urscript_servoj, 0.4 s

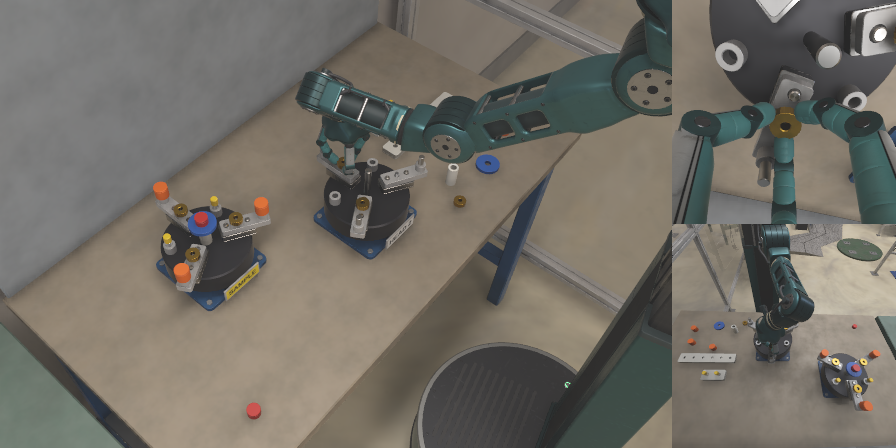R joints -1 40 51 -38 -105 -73, 563 -57 137, 0 0 -100, 37 93 0, 22, tips 0 -17 151, 16 10 152, -19 11 152. Torso joints 820. Camera 121 824 1221, 28 -53 -80, -88 -47 1
servoj([-0.0165, 0.7067, 0.8842, -0.6646, -1.8411, -1.2736])
rq_move(217)
set_thumb([0.000, -0.017, 0.151])
set_index([0.016, 0.010, 0.152])
set_middle([-0.019, 0.011, 0.152])
set_torso([0.820])

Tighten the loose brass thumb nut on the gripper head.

servoj([-0.0150, 0.7075, 0.8835, -0.6650, -1.8418, -1.2721])
rq_move(242)
set_thumb([0.000, -0.007, 0.146])
set_index([-0.001, 0.000, 0.143])
set_middle([-0.002, 0.001, 0.143])
